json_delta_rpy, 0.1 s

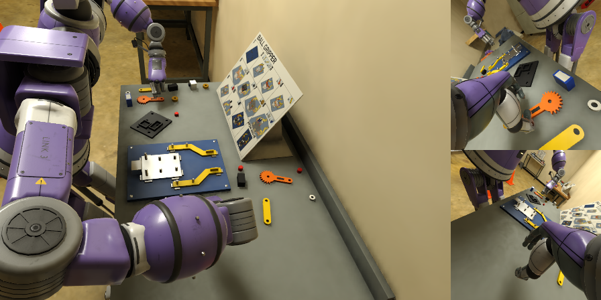R 303 -350 938, -1 -3 -100, -10 99 -3, 50, tips 15 14 125, 23 79 126, 7 80 125, -10 40 66. L 221 315 876, 0 0 -100, 3 100 0, 17, tips 17 -25 106, 17 -69 108, 6 -44 74, -10 -41 66. Base. Camera 213 -702 1575, 22 68 -70, 97 -21 10

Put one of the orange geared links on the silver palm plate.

{"right": {"grip": 0.52}, "left": {"position": {"x": 0.2, "y": 0.5, "z": -0.6}}}
